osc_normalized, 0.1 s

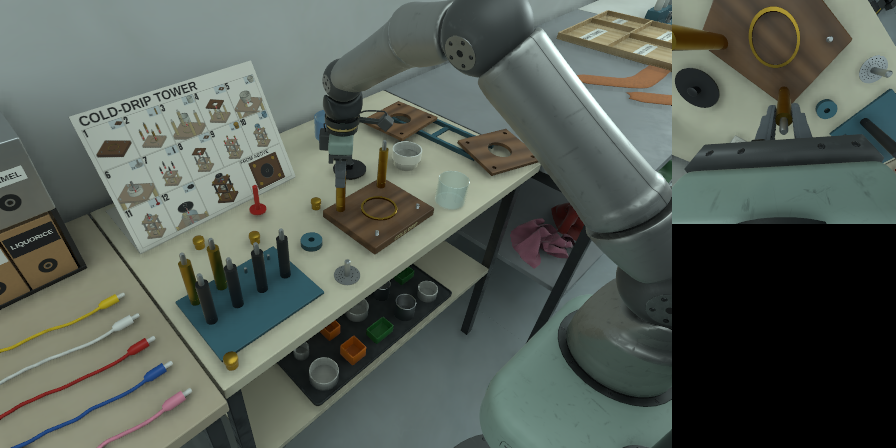R 632 25 112, 1 1 -100, -72 69 0, 21. Base. Camera 30 561 690, 57 -49 -66, -65 -76 1

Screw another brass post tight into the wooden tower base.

[0.000, 0.000, 0.000, 0.004, -0.003, -0.120, 0.72, 0.000, 0.000, 0.000]
